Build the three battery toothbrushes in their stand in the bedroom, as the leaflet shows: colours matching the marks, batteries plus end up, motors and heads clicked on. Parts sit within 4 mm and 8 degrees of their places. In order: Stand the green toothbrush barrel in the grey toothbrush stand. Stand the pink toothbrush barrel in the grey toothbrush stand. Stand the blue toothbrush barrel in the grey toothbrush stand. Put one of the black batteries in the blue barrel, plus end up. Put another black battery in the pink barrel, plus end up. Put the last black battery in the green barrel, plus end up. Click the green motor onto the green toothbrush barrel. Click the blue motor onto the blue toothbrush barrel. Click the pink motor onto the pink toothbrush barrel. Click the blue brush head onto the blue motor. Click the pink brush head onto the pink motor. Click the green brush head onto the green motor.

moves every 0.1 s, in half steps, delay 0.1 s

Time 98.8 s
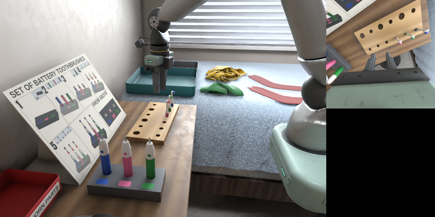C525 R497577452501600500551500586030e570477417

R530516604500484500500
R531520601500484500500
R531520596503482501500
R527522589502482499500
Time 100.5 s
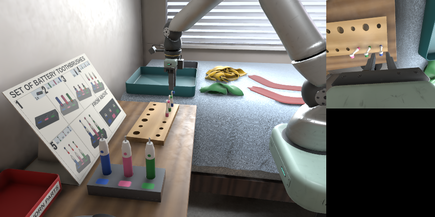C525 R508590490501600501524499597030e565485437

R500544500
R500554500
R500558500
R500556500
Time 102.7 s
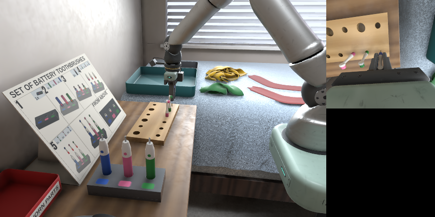C525 R508597488500600501531499595012e562487437

R475428441500528500500
R468438424500528500500
R462452412499530498500
R460466408499530498500
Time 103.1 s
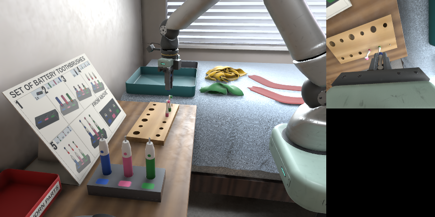C525 R501583473501600500552499586012e566481426

R460478408500528500500
R462484407500528500500
R460486408498528501500e493498454
R458486407498530501500
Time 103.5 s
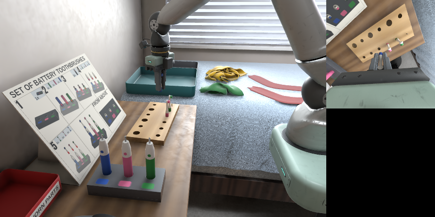C525 R494579455501600501567499574012e566479416

R457484405500530500500
R457482405500528500500
R458482403500528500500
R458482403500528500500
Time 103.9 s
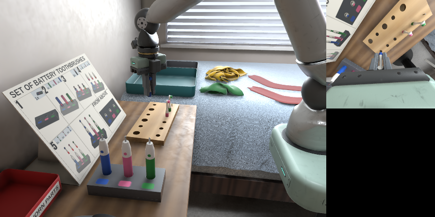C525 R485575434501600500582499557012e564480406

R458482403498530501500
R457482405498530501500
R457482405500528500500
R457484405500528500500
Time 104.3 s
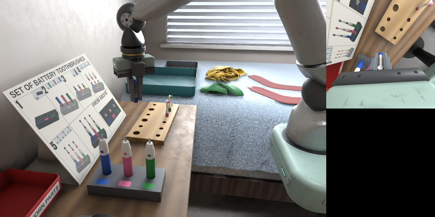C525 R475571412501600500593499537012e560483398

R457484405500528500500
R456486408500530500500
R459494411500530500500
R466502419498528501500
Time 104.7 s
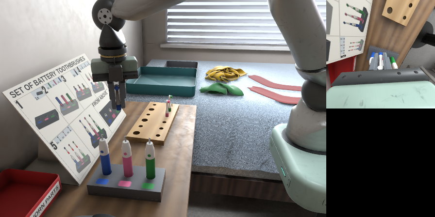C525 R466568391501600500599499515012e554489389

R474510435498528501500
R480516452501528502500
R488520472501524502500
R494522488500518500500
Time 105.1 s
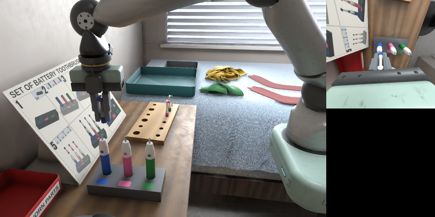C525 R461570378501600500600499494012e550494383

R496516496498512501500
R496512497498508501500
R500508500
R501506502
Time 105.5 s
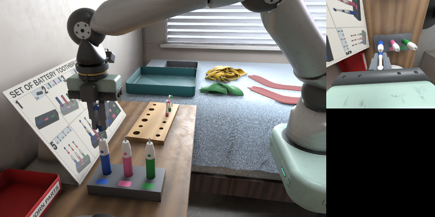C525 R460574377500600499599500485012e549496382

hold
R500500500
hold
hold
R500504500
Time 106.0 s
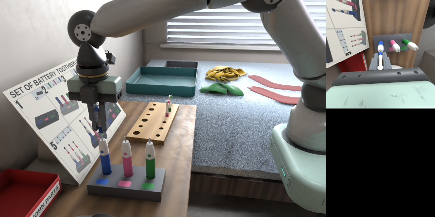C525 R460574377500600499599500485012e549496382

R499508498
R501510497
R502512499
R500516500
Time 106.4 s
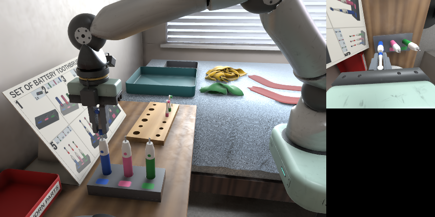C525 R461577377500600499599500485012e549496382

R497518499
R500518500
R500518500
R502516499
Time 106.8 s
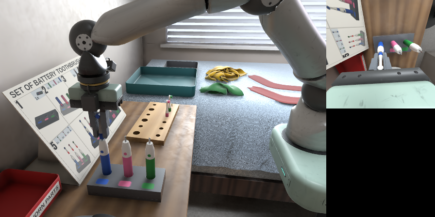C525 R460579377500600499599500485012e548497381

R502516499
R502514499
hold
R500506500
R500500500
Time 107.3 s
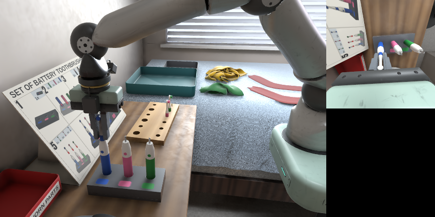C525 R460580377500600499599500486012e548497381

R500496500
R500492500
hold
hold
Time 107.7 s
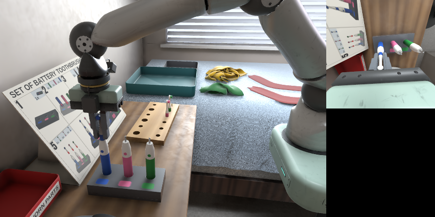C525 R460579377500600499599499485012e548497381

R500498500
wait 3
R500502500
R500504500
R500504500
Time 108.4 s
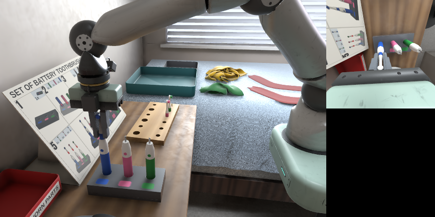C525 R460579377500600499599500485012e548497381

R501502502500500500523
hold
R500500500
hold
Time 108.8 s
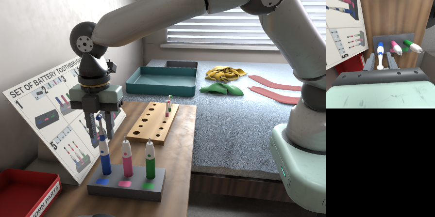C525 R460580377500600499599500485035e548497381

hold
hold
R500490500
R502478504
R509470518
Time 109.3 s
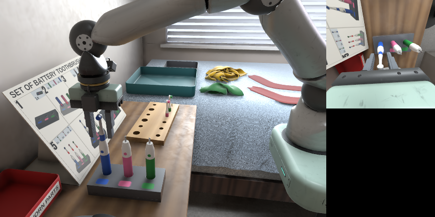C525 R461577377500600499599500485035e549496382

R518470536
R530484559
R537500578502498499495
R543508595502490499500
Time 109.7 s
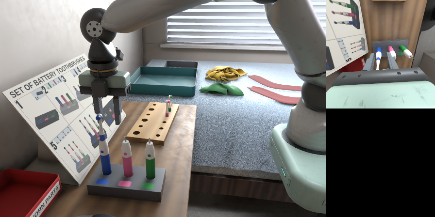C525 R466574390500600500599500486031e554490387

R550510603500478500500
R550510607500458500500
R548512604500440500500
R549514601499432498500
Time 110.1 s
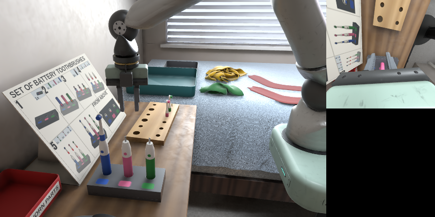C525 R477576412500600500599500517030e560483398

R551514602502430499500
R551514604500430500500
R551514606500430500500
R552514608500430500500
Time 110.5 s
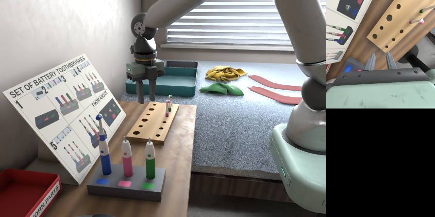C525 R488580436500600500576500565030e565479410

R552512604502430499500
R550512598502434499500
R544516587500442500500
R536518571500458500500
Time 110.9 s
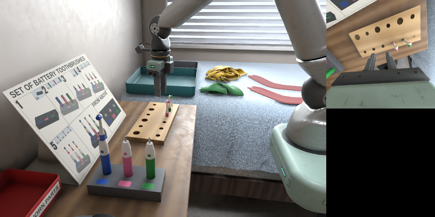C525 R498583457500600500536500593030e568479421

R529520553502474499500
R516522532502488499500
R509524518
R503520505
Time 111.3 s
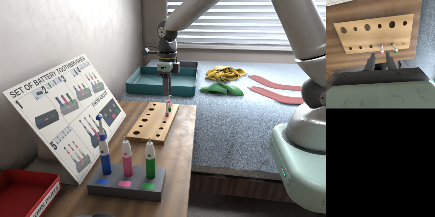C525 R503588465501600501525499597030e567480425

R501512502
R500508500
R500506500
hold
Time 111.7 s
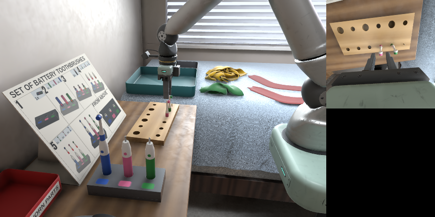C525 R503590465500600501525499597030e567480425

hold
hold
R501512502
R501528502
R498544501
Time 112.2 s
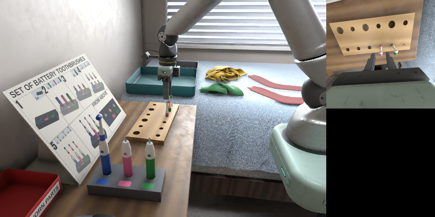C525 R503592466500600501525499597030e565481426

R500552500e471518505
R500556500
R497552499
R497542499
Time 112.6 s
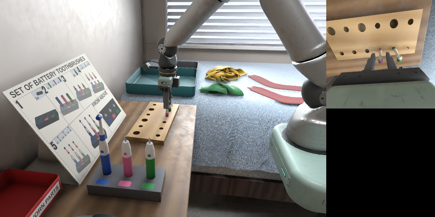C525 R503603466501600501525499597030e559486428

R499528498
R500516500
R500512500
hold
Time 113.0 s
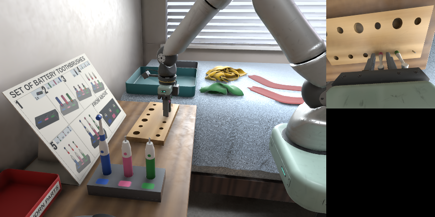C525 R502609465501600501525499597030e557488429

hold
R500498500500500500469
R500500500
hold
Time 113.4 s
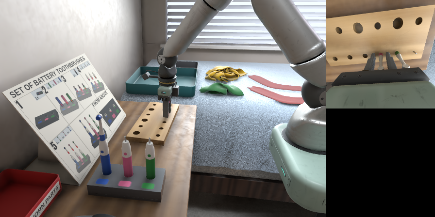C525 R502609465501600501525499597013e557488429

hold
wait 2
R500488500
R500474500
R499454498
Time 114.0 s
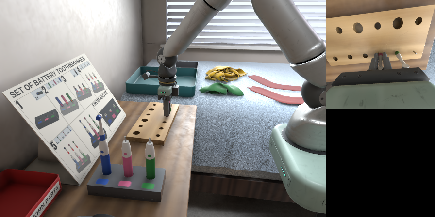C525 R502607465500600501525499597012e558487428

R496438493
R492422475
R486416454
R478422426500508500500
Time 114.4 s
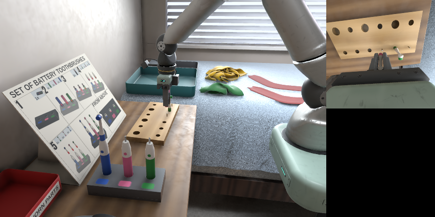C525 R501590460500600501525499597012e566480422

R473436402499518498500
R468454388499532498500
R465466386500546500500
R463472382498552501500
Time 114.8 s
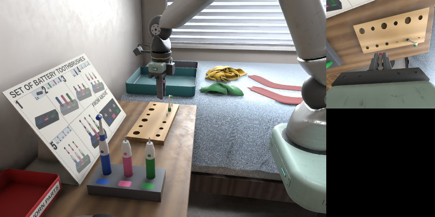C525 R494579437501600501547499588012e570477411

R464476379498554501500
R465478381500554500500
R461480383500554500500
R461482383498554501500
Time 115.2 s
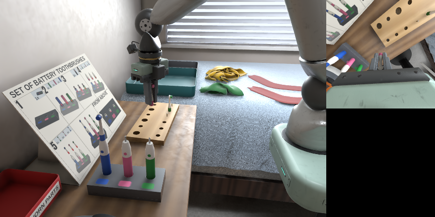C525 R486574410501600501579499562012e568477401

R463484382498552501500
R464484388500552500500
R467486400500554500500
R473494420498554501500
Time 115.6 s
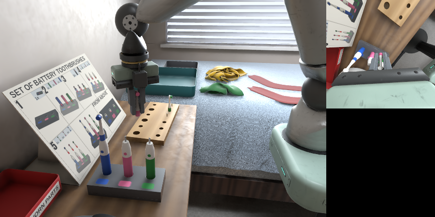C525 R479571388501600500595499531012e564481390

R479500437498552501500
R485510456500544500500
R493516472500534500500
R496516488500524500500
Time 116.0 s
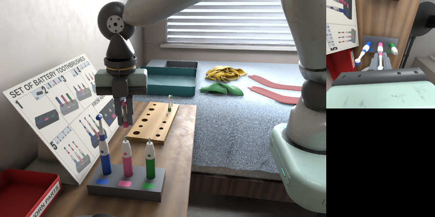C525 R476572376501600500600499495012e561485384

R499512498500514500500
R500510500
hold
R500502500
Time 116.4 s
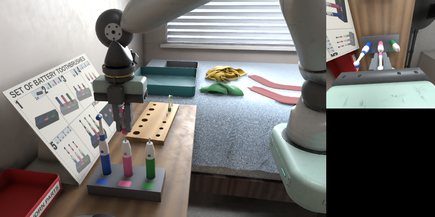C525 R475574375501600500599499486012e561485383

hold
hold
R500504500500502500500
R500506500
R498510501
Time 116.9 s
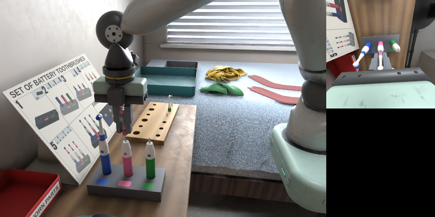C525 R475575375501600500599499485012e560486383

R498514501
R500516500
R502518499
R502520499
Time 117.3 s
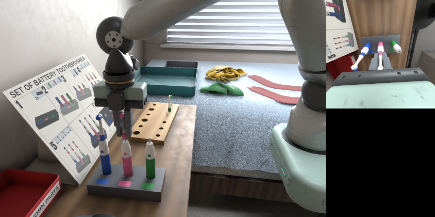C525 R475578375501600500599499485012e560486383

R502520499
R502518499
R500518500
hold
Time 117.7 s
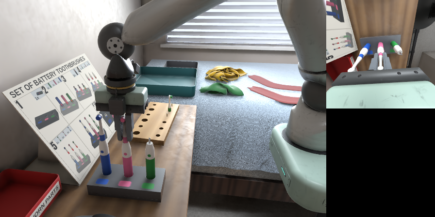C525 R475580375500600500599500485012e559487382

hold
R500508500
R500502500
R500498500500500500500
R500494500
hold
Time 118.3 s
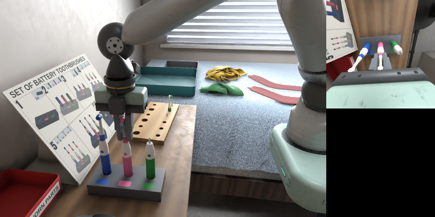C525 R475579375501600500599499485012e559487383

R500496500
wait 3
R499502498
R499504498
R498504501
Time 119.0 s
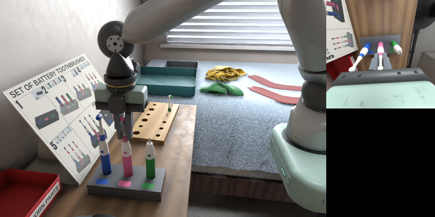C525 R475579375500600500599499485012e559487382

R500502500500500500523
hold
R500500500
hold
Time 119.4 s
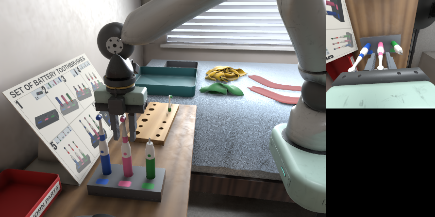C525 R475580375500600500599499485035e559487382

hold
hold
R502490504
R504482512
R510482533
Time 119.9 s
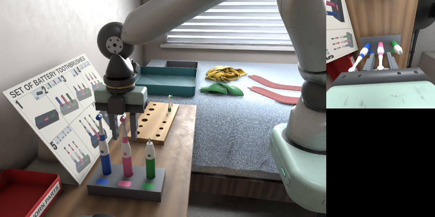C525 R475578375500600500599500485035e560486383

R517490556500500500495
R523496580
R528504596500498500500
R533508609500492500500
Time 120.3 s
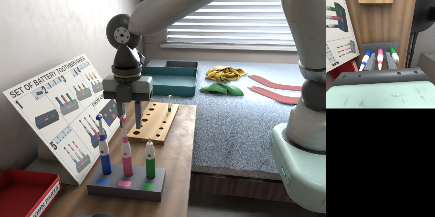C525 R480577393500600499599500486030e564482390

R535510614500484500500
R536512616500468500500
R537512618500452500500
R536510616500448500500
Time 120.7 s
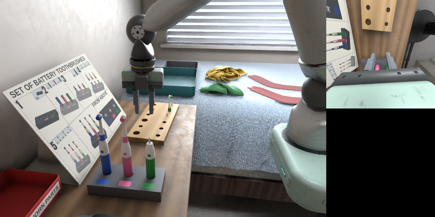C525 R487579415500600499600500504030e567478401

R536510612499446498500
R539510613502446499500
R540512614502446499500
R538510615500446500500
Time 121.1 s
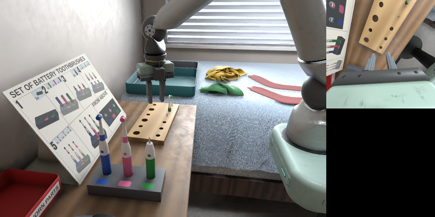C525 R495581440500600500590500544030e568478412

R535510614500446500500
R532510607500446500500
R526514596500448500500
R522518579502448499500
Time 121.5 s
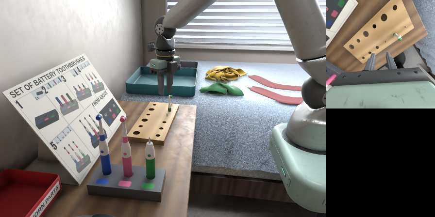C525 R502584465501600499565500576030e567479424

R519516560502448499500
R513516538500454500500
R506516526500466500500
R502514513501478502500e494506505
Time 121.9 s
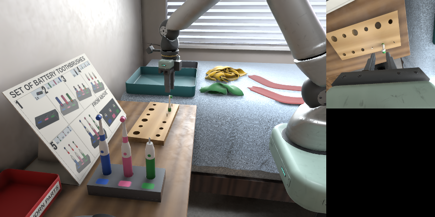C525 R505588476501600500534500594030e567482431

R500512504501486502500
hold
R501504502
hold
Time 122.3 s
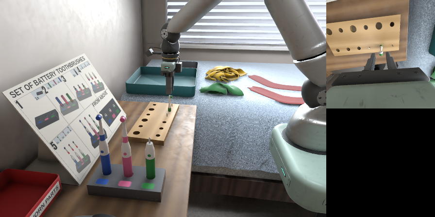C525 R505590477500600500525500597030e566482431

hold
hold
R499512498
R499526498
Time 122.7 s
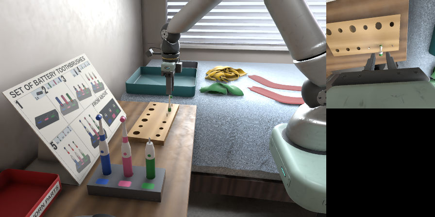C525 R505592477500600500525500597030e565483431

R500542500
R501552502
R498556501
R500552500
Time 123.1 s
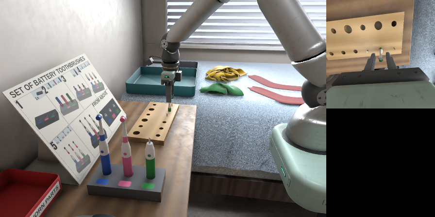C525 R505603478501600500525500597030e561486434

R500542500
R500530500
R498518501
R498512501
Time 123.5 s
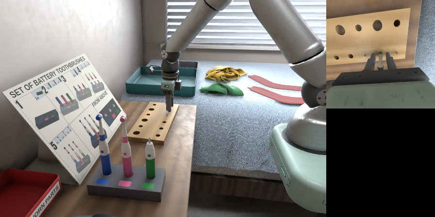C525 R505609478501600500525500597030e558489436

hold
hold
R500500500500498500469
R500500500
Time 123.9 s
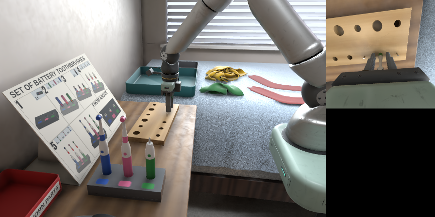C525 R505609478500600500525500597030e557490436

hold
hold
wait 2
R500488500
R500474500
